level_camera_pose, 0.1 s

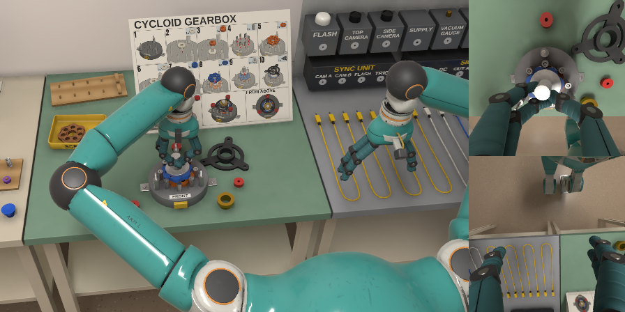R 334 875 816, 0 100 0, -99 0 -13, 126, tips 0 -75 146, 12 74 147, -12 74 147. L -95 990 932, -3 100 1, 100 3 5, 0, tips 0 8 142, 12 -20 148, -12 1 142. Base. Camera 1081, 3 72 69, 100 -4 0
R583719454500600500401500487126t500500500i500500500m500500500 L476747483497600501600503505000t500500500i500500500m500500500 B500500500

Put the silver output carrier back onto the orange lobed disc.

L477748482493600506600507506000t500488494i500524491m500501499
